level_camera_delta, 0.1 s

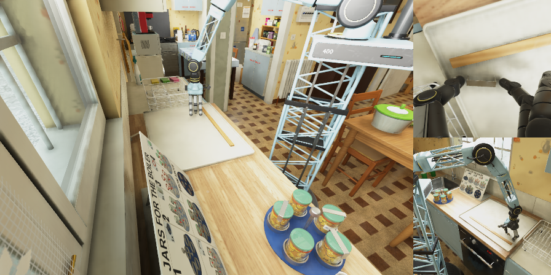R -66 556 1157, 0 100 0, 7 0 -100, 75, tips 0 -50 176, 30 124 158, 0 48 178, -30 125 157. Camera 589, 1 57 82, 100 -2 0

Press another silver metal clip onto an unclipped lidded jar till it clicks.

R500500500500500500495t500503500i500501499m500496500r500500500
